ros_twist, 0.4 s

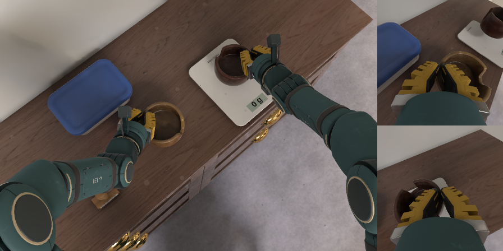R 769 32 112, 74 37 -56, 44 -90 0, 4. L 591 292 90, 79 -15 -59, -19 -98 0, 4. Camera 314 156 949, 30 2 -96, 7 -100 0

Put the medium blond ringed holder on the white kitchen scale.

right_twist: {linear: {x: 0.006, y: -0.010, z: -0.001}, angular: {x: 0.01, y: 0.00, z: -0.01}}
right_gripper: {position: 0.000}
left_twist: {linear: {x: 0.011, y: -0.009, z: 0.003}, angular: {x: 0.00, y: 0.00, z: 0.00}}
left_gripper: {position: 0.000}
